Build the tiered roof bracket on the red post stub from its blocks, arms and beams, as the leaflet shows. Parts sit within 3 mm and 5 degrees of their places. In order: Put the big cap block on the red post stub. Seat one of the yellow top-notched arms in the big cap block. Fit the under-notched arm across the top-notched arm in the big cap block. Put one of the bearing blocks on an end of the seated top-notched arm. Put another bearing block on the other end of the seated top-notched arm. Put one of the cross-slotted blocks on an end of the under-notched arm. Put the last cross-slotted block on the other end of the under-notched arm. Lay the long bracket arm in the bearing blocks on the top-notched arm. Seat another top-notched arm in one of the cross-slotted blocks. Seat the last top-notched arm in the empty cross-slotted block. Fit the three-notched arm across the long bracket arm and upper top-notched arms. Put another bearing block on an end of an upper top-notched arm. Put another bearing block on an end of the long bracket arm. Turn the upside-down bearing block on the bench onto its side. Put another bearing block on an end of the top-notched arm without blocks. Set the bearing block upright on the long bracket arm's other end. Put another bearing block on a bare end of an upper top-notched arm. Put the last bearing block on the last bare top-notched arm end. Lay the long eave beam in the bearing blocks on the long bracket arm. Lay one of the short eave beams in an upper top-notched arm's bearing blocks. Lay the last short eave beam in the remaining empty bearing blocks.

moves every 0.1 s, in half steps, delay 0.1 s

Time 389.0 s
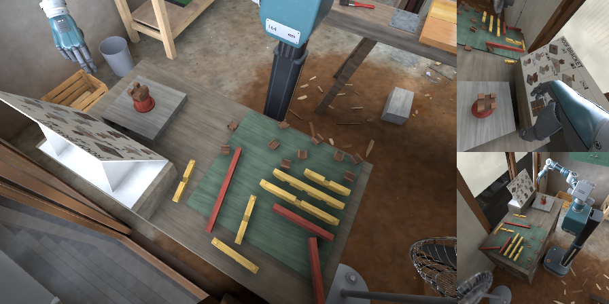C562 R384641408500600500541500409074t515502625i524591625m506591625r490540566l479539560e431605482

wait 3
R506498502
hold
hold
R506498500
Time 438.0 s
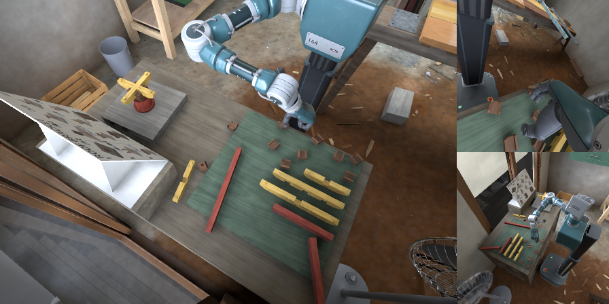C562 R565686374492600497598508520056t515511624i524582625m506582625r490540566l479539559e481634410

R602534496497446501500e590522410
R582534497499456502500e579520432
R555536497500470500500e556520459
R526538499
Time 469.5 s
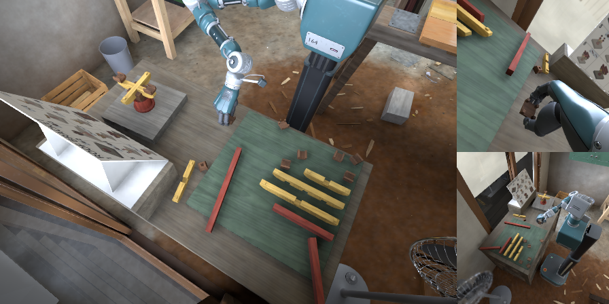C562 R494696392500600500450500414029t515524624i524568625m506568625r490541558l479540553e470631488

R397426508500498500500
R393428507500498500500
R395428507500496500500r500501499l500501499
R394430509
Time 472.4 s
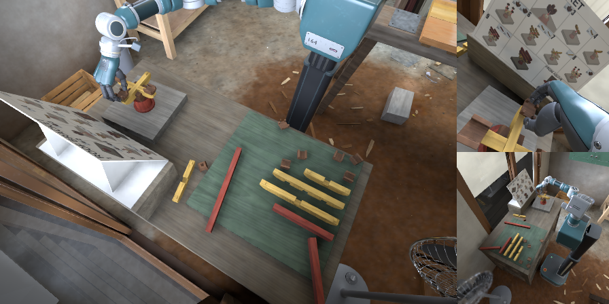C562 R399671398503600500457502410029t515524624i524568625m506568625r490542556l478541551e466625478

hold
hold
hold
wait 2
R504500501
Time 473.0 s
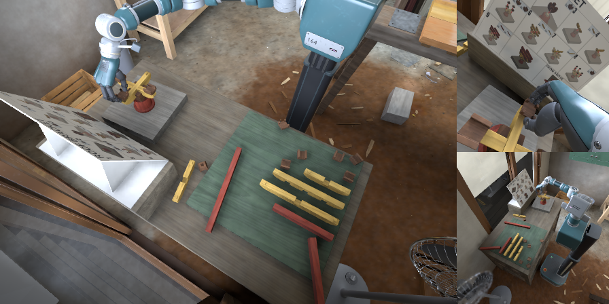C562 R400671398503600500457502410029t515524624i524568625m506568625r490542556l478541551e466625478

R504502501498502499500
R504506501
R504508501
hold
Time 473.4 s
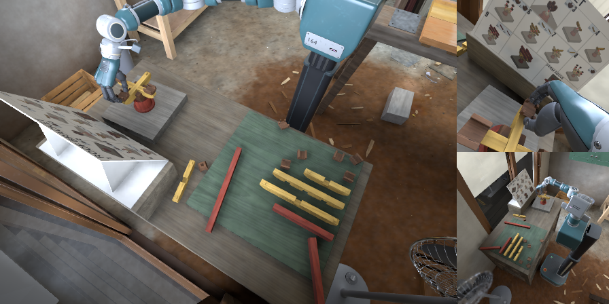C562 R400672399504600500456501410029t515524624i524568625m506568625r490542556l478541551e466625478

hold
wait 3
Rt501505499i499497499m500497499
R503498499t501500500i500499500m500499500
Rt500499500i500501500m500501500
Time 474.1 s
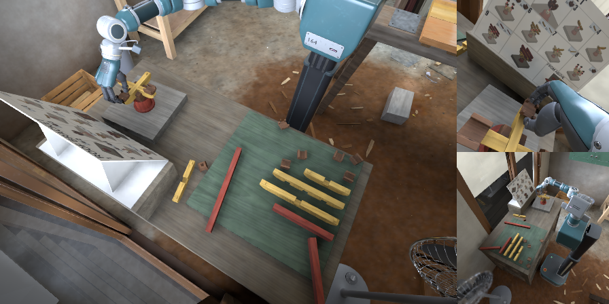C562 R399673398504600500456501410031t516523624i524569625m507568625r490542556l478541551e466626478

Rt500499500i500502500m500502500
R504496500t500499500i500503500m500503500
R504490500t500498500i500503500m500503500
R504470501t500492500i500508500m500509500r500500503l500500502
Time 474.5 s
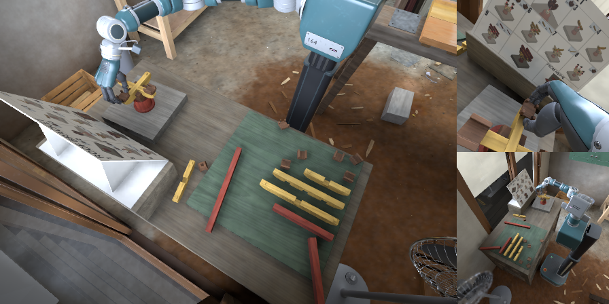C562 R399672398504600500456501410035t516521624i524571625m507571626r490542556l478541551e466625478

R506450502r500499504l500499503
R517450500502494501500t500495500r500497505l501497504
R535462498502484501500i500502500r500499505l501498505
R570476496500468500500r500500504l500500503
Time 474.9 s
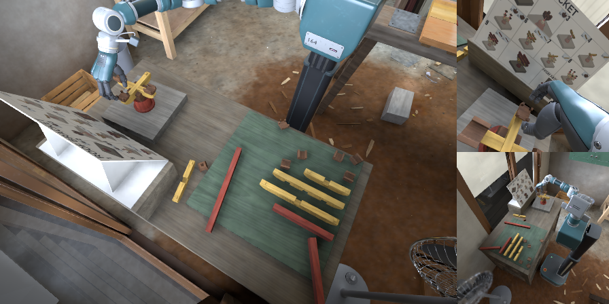C562 R402664398503600500459502409049t515514624i524578625m507579626r490540561l479539555e466623479

R602484496500456500500r500501503l500500503e510490540
R624490495500446500500r500500502e510488540
R632492496500442500500r500500502
R634494495500440500500l500500501
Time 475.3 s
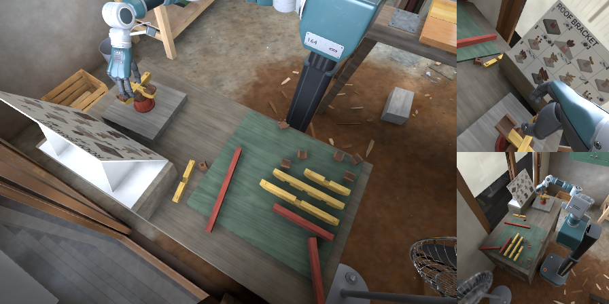C562 R423661397502600501491502400050t515514624i524579625m507579626r490541565l478539558e468621488

R634494495501440498500
R633498494499440497500
R631504494499442497500
R633508493500442500500
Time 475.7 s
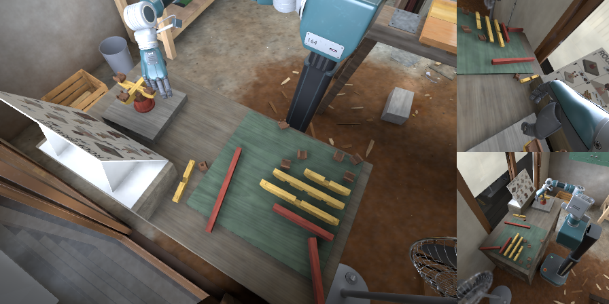C562 R451660396501600502534501406050t515514624i524579625m507579626r490541566l478539559e470621492

R633512493500440500500
R633518494501440498500
R633522494499442497500e492514471
R631526494499442497500e489514466
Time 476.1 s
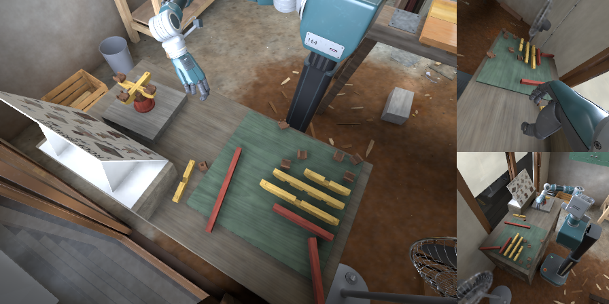C562 R478663395500600502571502429050t515514624i524579625m507579626r490541566l478539559e468623488

R627530492498444499500
R624536493500444500500
R622540495501444498500
R624542493501444498500
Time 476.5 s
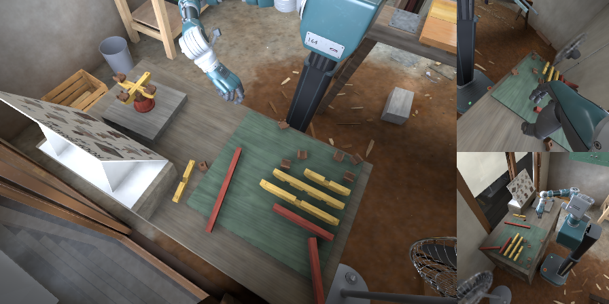C562 R508672393499600501595501470050t515514624i524579625m507579626r490541566l478539559e466630475

R625544492498446499500
R624546495498446499500
R620548498498446499500e515546399
R618548498500448500500
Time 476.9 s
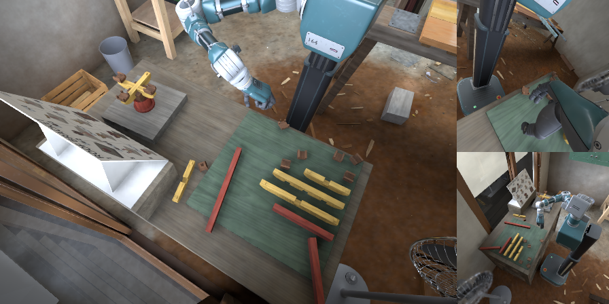C562 R531680392499600500600501505050t515514624i524579625m507579626r490541566l478539559e467641453

R613548496500450500500
R591546496499460497500
R565542497499472497500
R534540500500484500500
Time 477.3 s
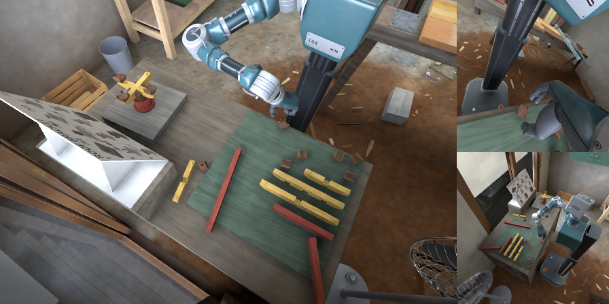C562 R552691391500600500593500538050t515514624i524579625m507579626r490541566l478539559e475650434

R515540501
R504526501
hold
hold
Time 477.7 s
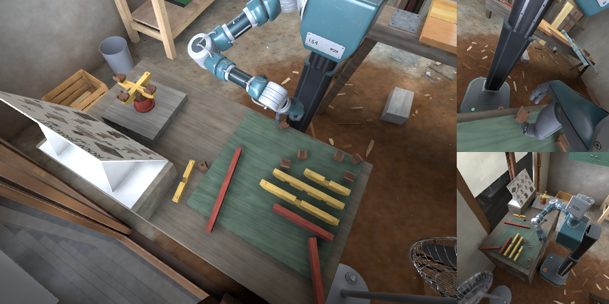C562 R555697391499600500591500542050t515514624i524579625m507579626r490541566l478539559e477653433

hold
R503500499
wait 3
R501522498t500497500i500503500m500503500
R498544495498502499500
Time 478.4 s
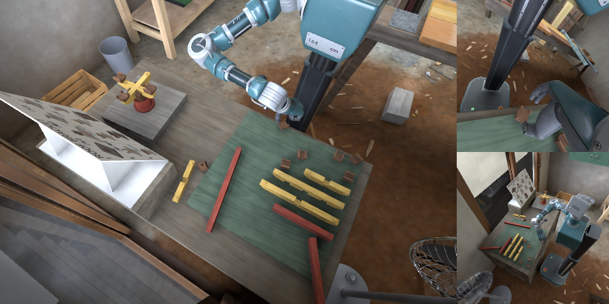C562 R555698391499600500591500542050t515514624i524579625m507579626r490541566l478539559e477654433

R500550496
R503544497500500500500i500501500
R504528500
hold
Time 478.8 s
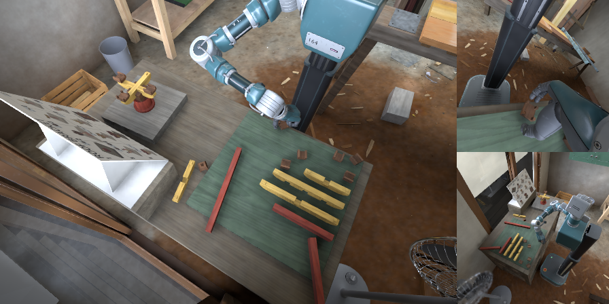C562 R554708390500600500591500541056t515511624i524582625m507582626r490541566l478539559e479657435

hold
hold
Rt500506500i500494500m500494500
Rt500512500i500489500m500488500
Rt500512500i500488500m500488500
